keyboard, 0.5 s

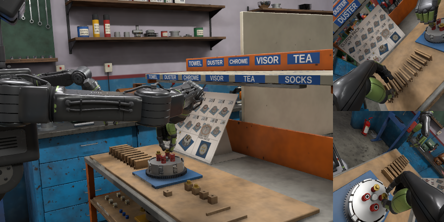R -11 289 1169, 0 100 0, -73 0 69, 8, tips 15 30 125, 15 63 126, 7 43 74, -10 41 66, -22 39 59. L -242 227 1397, -1 100 -2, -97 -2 -26, 21, tips 15 -29 125, 24 -65 126, 6 -64 125, -10 -41 66, -21 -39 59. Base. Camera 398, -1 14 99, 100 5 0

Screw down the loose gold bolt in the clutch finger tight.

R> q20 x1
